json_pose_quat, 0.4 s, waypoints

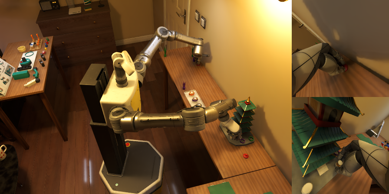R 727 -46 830, 9 8 -99, 78 -62 2, 26, tips 15 30 134, 26 71 135, 7 73 136, -11 45 65. L 521 767 806, 0 9 -100, -3 -100 -9, 5, tips 17 -40 135, 26 -61 136, 7 -60 136, -11 -43 72. Base. Camera 424 -972 1995, -17 71 -68, 98 16 -8
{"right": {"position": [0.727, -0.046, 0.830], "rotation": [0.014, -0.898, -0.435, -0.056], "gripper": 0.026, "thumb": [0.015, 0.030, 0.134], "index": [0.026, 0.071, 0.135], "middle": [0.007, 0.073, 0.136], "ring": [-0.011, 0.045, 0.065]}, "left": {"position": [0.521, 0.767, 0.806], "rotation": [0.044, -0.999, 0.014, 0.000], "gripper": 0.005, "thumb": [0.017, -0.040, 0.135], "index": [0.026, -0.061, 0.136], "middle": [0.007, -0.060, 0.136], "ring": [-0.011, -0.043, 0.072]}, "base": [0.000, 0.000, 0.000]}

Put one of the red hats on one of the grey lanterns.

{"right": {"position": [0.727, -0.047, 0.838], "gripper": 0.027, "thumb": [0.015, 0.029, 0.134], "middle": [0.007, 0.072, 0.136], "ring": [-0.011, 0.044, 0.071]}, "left": {"position": [0.522, 0.766, 0.815], "rotation": [0.044, -0.999, 0.014, -0.001], "gripper": 0.000, "thumb": [0.018, -0.052, 0.131], "index": [0.024, -0.055, 0.134], "middle": [0.007, -0.055, 0.132], "ring": [-0.011, -0.043, 0.067]}}
